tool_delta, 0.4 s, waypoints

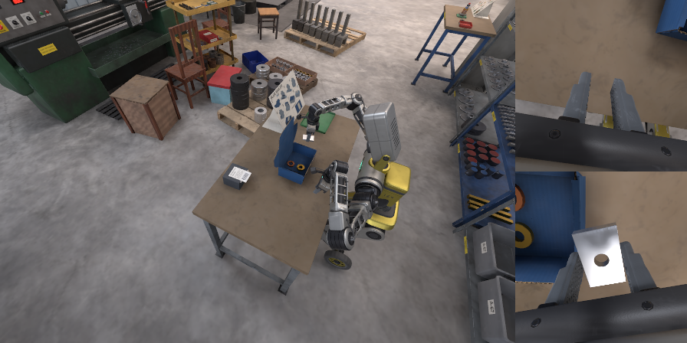R 338 947 1009, 1 100 1, 19 -1 98, 44. L 317 917 595, -21 97 11, 46 0 89, 24. Base. Camera 1081, 1 79 61, 100 -2 0

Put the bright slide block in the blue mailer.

R525421528501500527490 L500500500500500500500 B500500500
